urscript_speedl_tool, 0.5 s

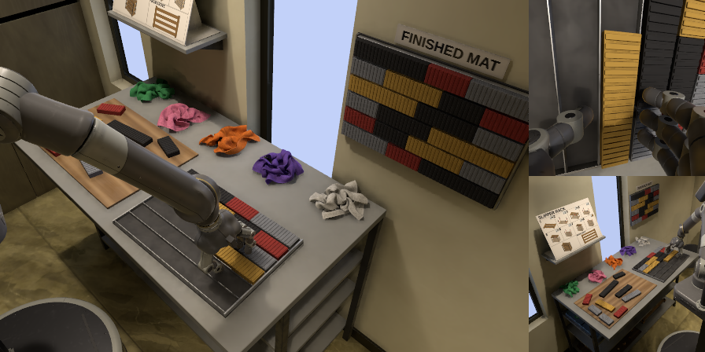R -87 913 717, 19 96 22, 63 -29 72, 59, tips 0 -42 176, 30 40 178, 0 40 178, -30 40 178. Base. Camera 955, 0 66 75, 100 -1 0

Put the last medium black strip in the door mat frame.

speedl(in_tool([0.084, 0.037, -0.098, 0.02, 0.00, 0.00]), a=5)
rq_move(154)
set_thumb([0.000, 0.003, 0.000])
set_index([0.000, 0.000, 0.000])
set_middle([0.000, 0.000, 0.000])
set_ring([0.000, 0.000, 0.000])
set_base([0.000, 0.000, 0.000])
